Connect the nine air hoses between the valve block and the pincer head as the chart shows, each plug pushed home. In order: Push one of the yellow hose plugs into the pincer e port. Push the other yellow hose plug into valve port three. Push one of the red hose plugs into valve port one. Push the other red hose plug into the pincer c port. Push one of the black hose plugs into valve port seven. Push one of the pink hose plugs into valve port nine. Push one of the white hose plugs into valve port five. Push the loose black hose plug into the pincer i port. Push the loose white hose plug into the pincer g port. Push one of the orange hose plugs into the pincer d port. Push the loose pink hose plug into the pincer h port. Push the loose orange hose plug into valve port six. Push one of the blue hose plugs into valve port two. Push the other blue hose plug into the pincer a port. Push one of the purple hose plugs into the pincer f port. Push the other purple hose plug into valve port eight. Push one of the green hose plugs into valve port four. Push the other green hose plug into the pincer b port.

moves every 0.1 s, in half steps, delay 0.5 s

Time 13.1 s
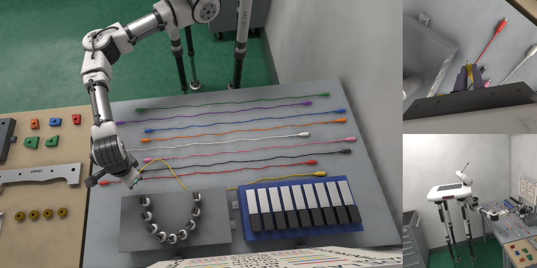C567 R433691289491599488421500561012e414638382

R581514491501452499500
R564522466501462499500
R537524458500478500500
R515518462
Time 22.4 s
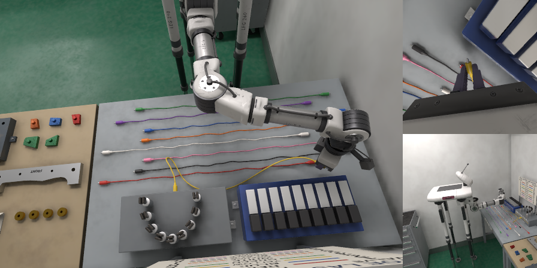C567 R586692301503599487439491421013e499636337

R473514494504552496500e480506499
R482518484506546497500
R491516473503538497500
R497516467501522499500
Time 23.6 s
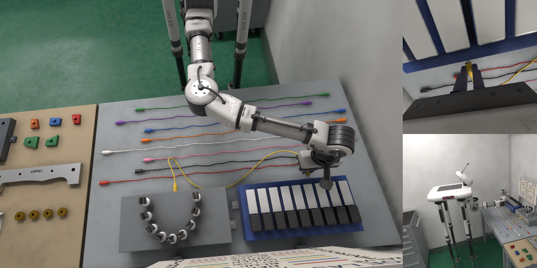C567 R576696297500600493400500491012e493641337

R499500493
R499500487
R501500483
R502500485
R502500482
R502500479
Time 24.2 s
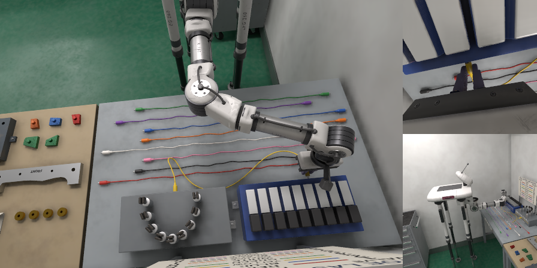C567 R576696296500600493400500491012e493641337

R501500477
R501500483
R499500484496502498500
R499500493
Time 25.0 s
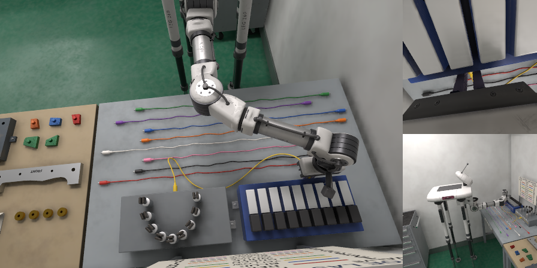C567 R576696292500600495400499491013e497641337

R499498501500500500509
hold
hold
hold
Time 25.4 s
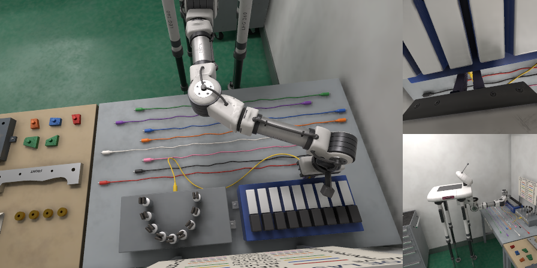C567 R576696292501600493400500491012e495641337

hold
R500498500e501488499
R500482508e497486500
R499466517500498500500e490484498
R502458520499484499500e489482499
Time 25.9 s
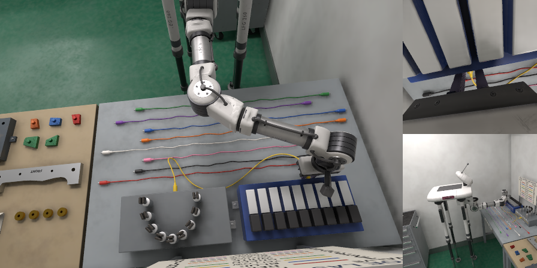C567 R576696292501600493400500491021e495641337

R505462520499470499500e487478501
R508472517499456499500
R509484516499448499500
R512494513499444499500
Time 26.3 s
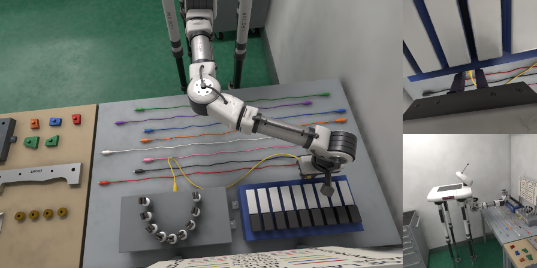C567 R576695293501600493400500491021e495640337

R514500512499444499500
R514504512499444499500
R514508509499444499500e500504497
R512510508499444499500e500504497
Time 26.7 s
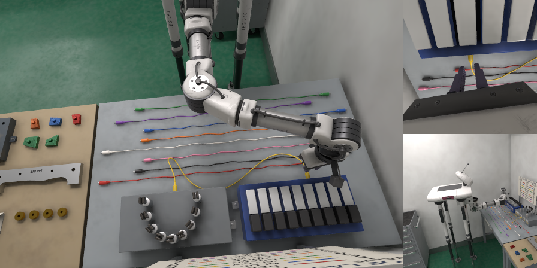C567 R577687297503600492404501472021e492636337

R512512508497444497500e501506499
R511514509497444497500e501510499
R511512509499444499500e499508501
R509512510499444499500
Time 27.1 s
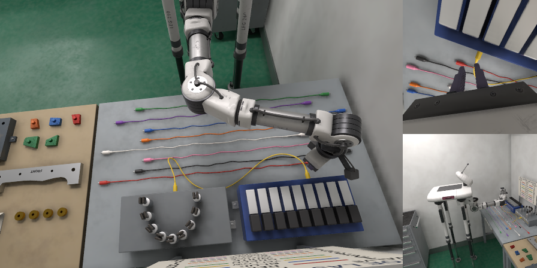C567 R579686300507600493423501436021e492637337

R509512510499446499500
R509512510499450499500
R509514510500458497500
R509514510500472497500
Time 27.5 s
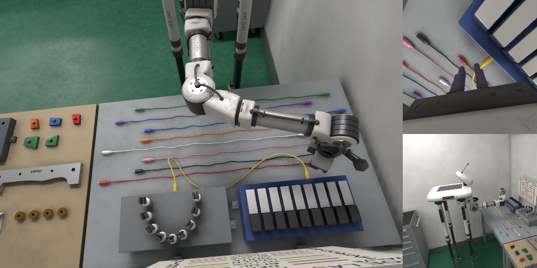C567 R582689302511599496455501411021e492638337

R508514509499484499500
R505512509
R503508506
R501504501
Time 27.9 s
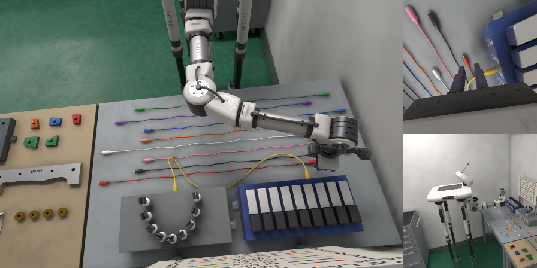C567 R584691304513599499493500400021e493641337

hold
hold
hold
R499512499500498500500e500500500
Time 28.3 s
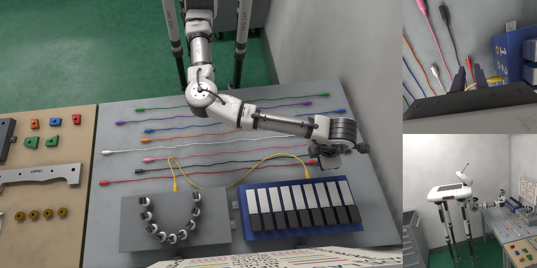C567 R586694306514599501508500400021e493643337

R497526500e497504500
R497538500500498500500
R499542501500496500500
R500538500
R500532500
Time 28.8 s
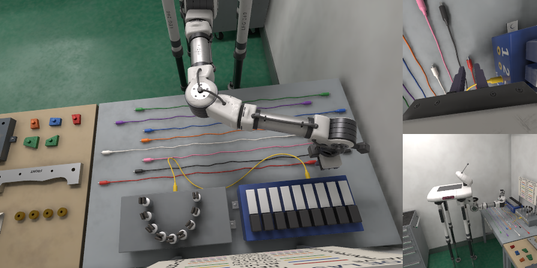C567 R586695306514599501508500400021e493644337

R500520500
R500510500
hold
R500506500500500500478
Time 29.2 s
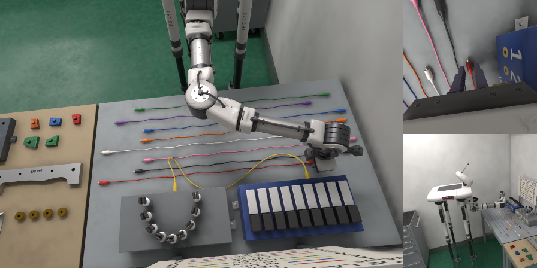C567 R586703306514599501510500401021e493646337

hold
hold
hold
hold
hold
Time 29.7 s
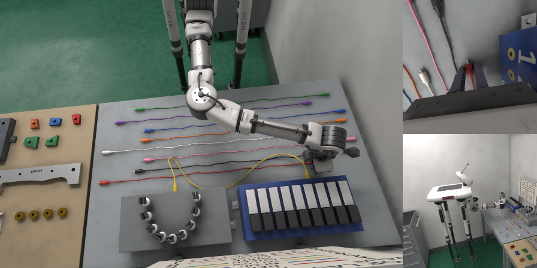C567 R586706306514599501510500401022e493649338

hold
hold
R500490497500504500500
R500474497500510500500
R500464500500524500500
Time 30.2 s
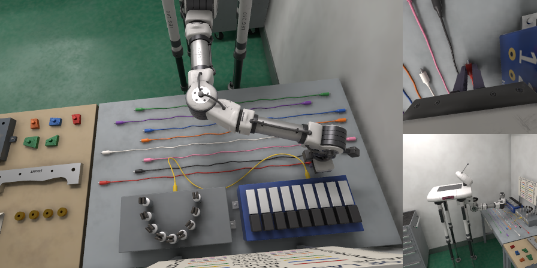C567 R586706306514599501510500401012e493649338

R500466503500540500500e496480498
R501472501500550500500e500476497
R504474502500554500500
R504476502500556500500
R506474503500556500500
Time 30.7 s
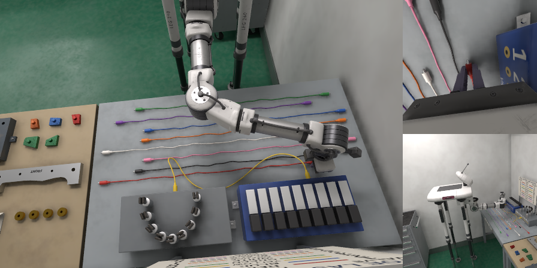C567 R586703306514599501505500400012e493648337

R506476503500556500500
R507478505500556500500e513482499
R510484505500556500500e518482499
R514490506500556500500e524486500
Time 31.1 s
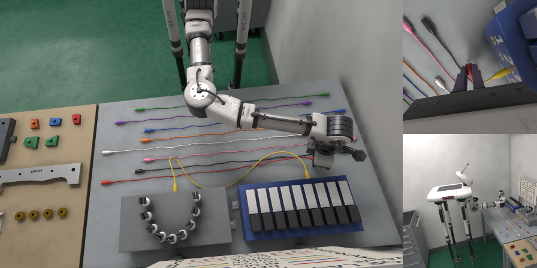C567 R586697306513599495469500405012e492644337

R517500504500556500500e525496501
R517508498500556500500e531500502
R515508489500556500500e530502503
R511512482500554500500e530502503
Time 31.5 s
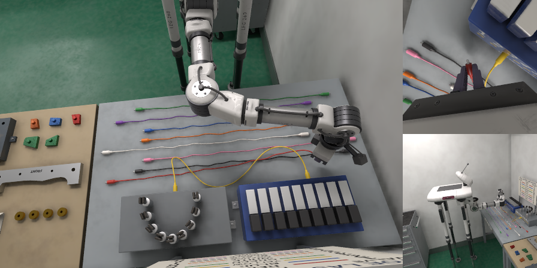C567 R587692307510599490433500426012e494641337

R508514476500548500500
R506514471499540499500
R504512469499524499500
R503514468
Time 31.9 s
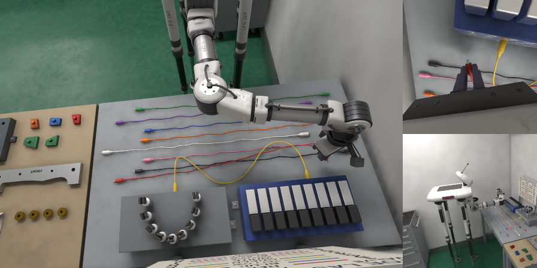C567 R591692307506599487409500458012e499639337

R503510476
R501506489
R499500496
hold
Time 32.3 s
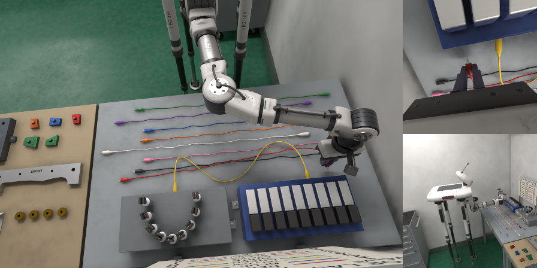C567 R592695302501599486401500490012e505640338

hold
R500500500
hold
hold
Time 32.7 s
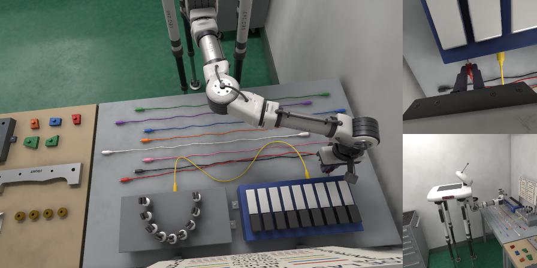C567 R593697298501599486400500491012e507642338

R500500494
R502500487
R504500483
R504502483
R501502483
R501502483
R500502479
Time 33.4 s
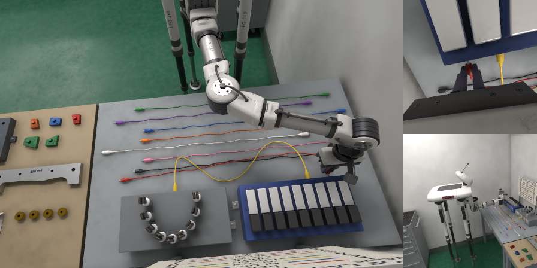C567 R593697297501599486400500491012e508642338

R501502477
R501502480
R501502486
R499502493
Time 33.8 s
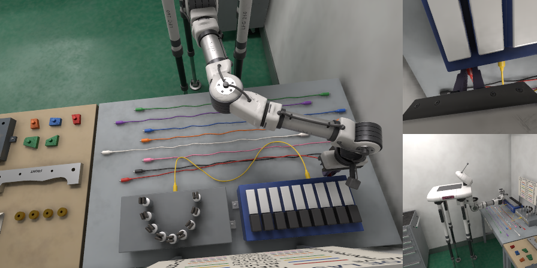C567 R593697294501599486400500491012e510642339

R500502500
R499500501e494492497
hold
hold
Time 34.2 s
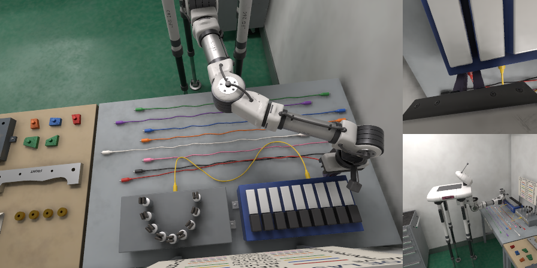C567 R593697293501599488400500491013e511642339

hold
R499500501500500500515
R499500501500500500509
hold
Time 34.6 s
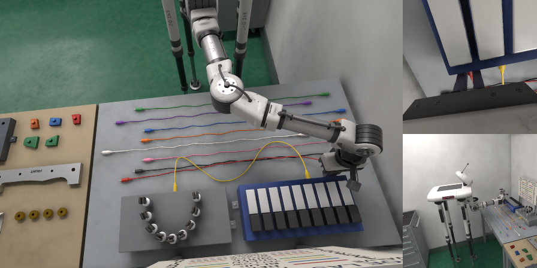C567 R593697293501599486400500491012e510641339

hold
hold
hold
R500498500
R498484507
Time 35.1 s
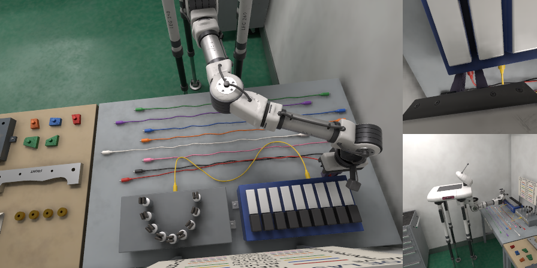C567 R593697293501599486400500491027e510641339

R495464515500502500500
R471446521500506500500
R444442521500512500500
R410462511500518500500e411480491
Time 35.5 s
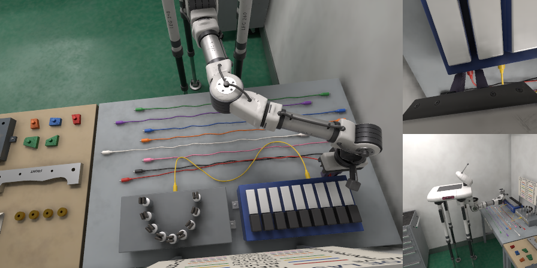C567 R593697293501599486400500491021e510641339

R388486502501522501500e397488496
R376498497501526501500
R374502495501528501500
R377502495501530501500e399504513
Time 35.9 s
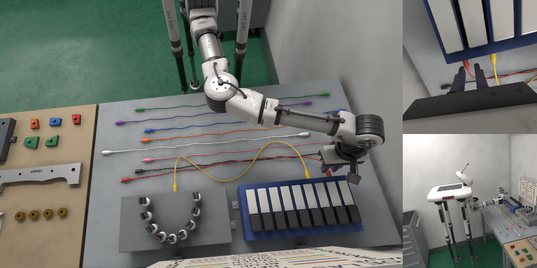C567 R589688297501599485400500494021e506638338

R377502495501532501500e400502521
R377502495500532500500e404504525
R378506497500532500500e406508531
R378502497500534500500e412504534
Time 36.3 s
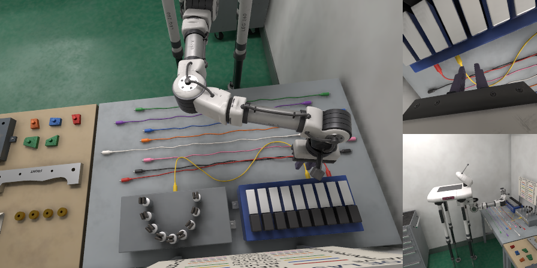C567 R566685297498599485401500511021e486636337

R378504497500536503500e416504538
R379502494500536503500e422504541
R379502494501536501500e426502543
R380502493500536500500e431500546
